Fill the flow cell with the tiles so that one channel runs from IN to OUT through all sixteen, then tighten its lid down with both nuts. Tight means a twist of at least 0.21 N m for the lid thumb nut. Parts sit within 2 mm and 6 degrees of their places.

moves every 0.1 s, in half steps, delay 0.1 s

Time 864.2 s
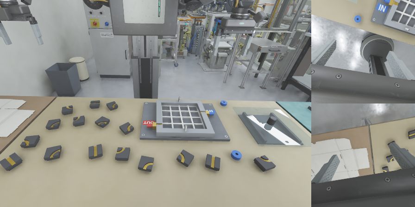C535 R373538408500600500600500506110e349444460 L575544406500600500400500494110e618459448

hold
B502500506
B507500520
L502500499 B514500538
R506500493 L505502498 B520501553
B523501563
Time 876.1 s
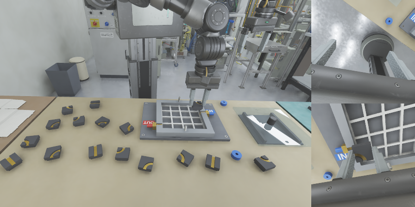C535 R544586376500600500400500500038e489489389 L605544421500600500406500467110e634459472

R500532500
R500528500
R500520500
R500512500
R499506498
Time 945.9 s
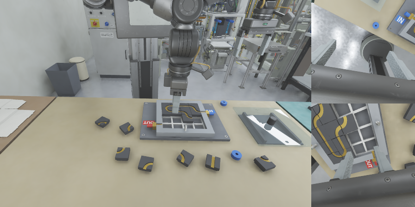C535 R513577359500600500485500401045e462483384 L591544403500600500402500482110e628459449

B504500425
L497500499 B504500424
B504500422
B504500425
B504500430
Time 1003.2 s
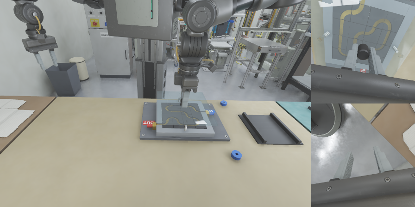C535 R377568423500600500442500419045e336473459 L529581370500600500500500400023e584488376

L500506500
L501510502
L501510502
L499508503
L500508500
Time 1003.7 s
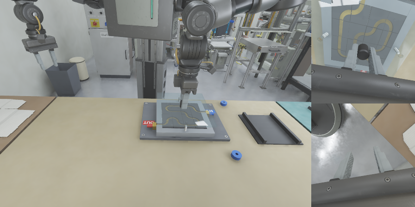C535 R377568422500600500442500419045e336473459 L529583371500600500500500400023e584489375

L500508500
L500508500
L501508502
L501508502
L500508500
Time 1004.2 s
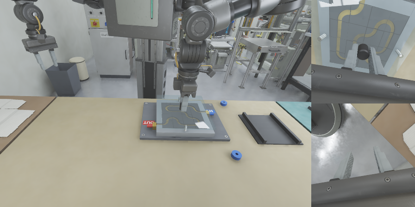C535 R377568422500600500442500419045e336473459 L529586371500600500500500400023e584492375

L498508501
L498508501e495502498
L501508502e497500499
L500508500e497502499
L501508502
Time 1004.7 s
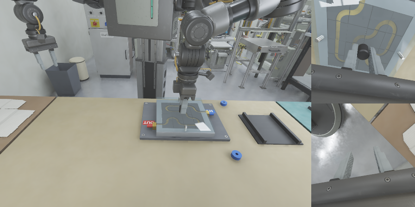C535 R377568423500600500442500419045e336473459 L529589371500600500500500400023e583493375

L500504500
hold
hold
L500500500500500500516
hold
hold
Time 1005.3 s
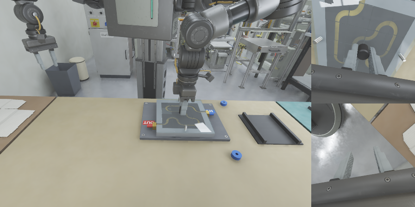C535 R377568423500600500442500419045e336473459 L529590371500600500500500400027e583493375

hold
hold
L501494502
L499488503
L500474500
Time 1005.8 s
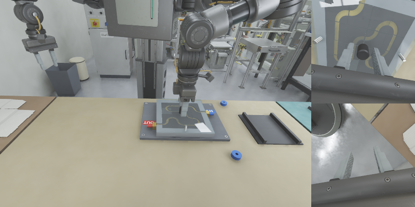C535 R377568423500600500442500419045e336473459 L529589371500600500500500400039e583493375

L500462500500500500507
L510452489500488500500
L522452475500470500500
L541464454500444500500
L559480435500420500500
